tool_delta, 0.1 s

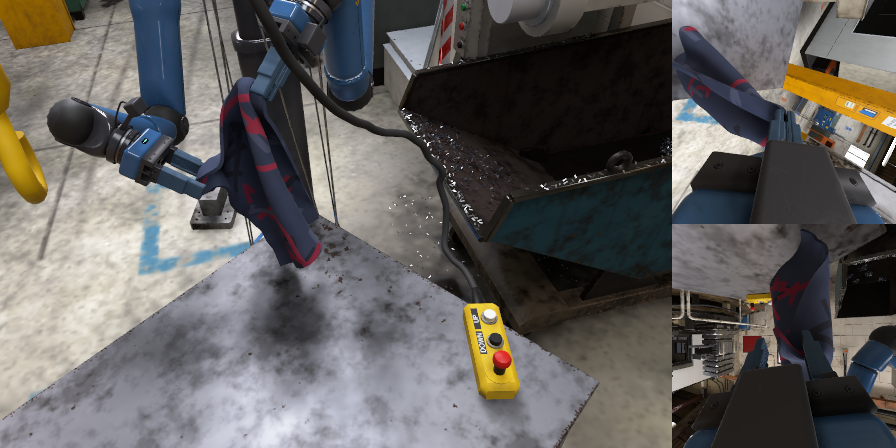R -262 519 703, 86 48 -15, 8 16 98, 50. L -131 361 709, -51 59 -62, -38 -80 -46, 4. Camera 1623, -4 67 74, 100 6 0

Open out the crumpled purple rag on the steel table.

R524510482501495507507 L500510495498498501498
